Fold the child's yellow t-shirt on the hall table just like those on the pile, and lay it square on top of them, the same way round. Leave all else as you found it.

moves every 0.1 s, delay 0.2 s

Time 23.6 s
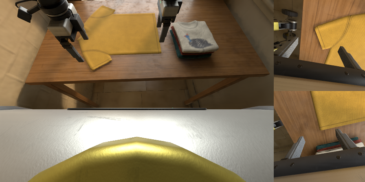C569 R525581353500600500496500600085e583520310 L443581330500600500496500600110e385521288 E500569

R500516501 L499516501
R499518502500500500493 L499518501501500500490
R499519502 L499520500e502504502
R499521502500500500492 L499521501500500500489
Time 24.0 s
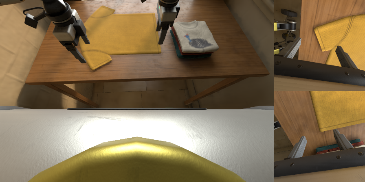C569 R525586353500600500497500600067e582522310 L443586330500600500496500600085e385523289 E500569

R500523502 L500522501
R499524502500500500493 L499523501500500500490
R499523502 L499523501
R499522502500500500494 L499523501500500500491
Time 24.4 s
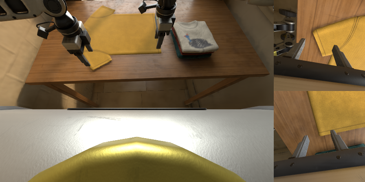C569 R525596354500600500497500600052e581526311 L443596330500600500496500600065e385526289 E500569

R499521502 L500521500
R499519503500500500496 L500519500501500500494
R499517502 L499516501
R500513502 L499514500
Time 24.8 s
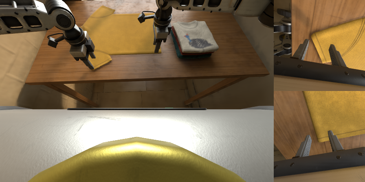C569 R524605355500600499497501600042e579531312 L443605331500600500496500600049e386530290 E500569

R500507500 L499508500
R500502500
hold
hold
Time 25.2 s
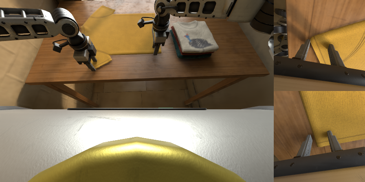C569 R524610355500600500497500600042e578534312 L442610331500600501496499600050e386532291 E500569

R500503500e498498501 L501503500
R500505500 L501505500
R500504500 L500504500
hold
L500503500
